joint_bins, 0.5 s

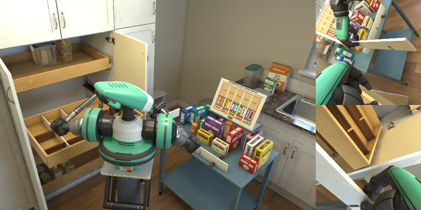R joints 34 35 -36 125 31 -85 1, 461 -103 1082, 28 -22 -94, 71 70 5, 3, tips 15 37 124, 24 54 125, 6 55 125, -10 43 56, -22 42 51. L joints 34 59 -21 126 87 -80 -35, 391 172 1135, 21 4 -98, -18 98 1, 12, tips 15 -28 124, 15 -66 126, 6 -43 74, -10 -40 66, -21 -39 60. Torso joints 379. Base. Camera -1153 -245 2153, 86 6 -50, 10 -99 4

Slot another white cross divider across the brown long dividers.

128 128 128 128 128 128 128 0 128 128 128 128 128 128 128 128 128 128 128 128 128 128 128 129 127 127 128 128 128 128 32 128 128 128 128 128 128 128 128 128 128 128 128 128 128 128 128 94 117 188
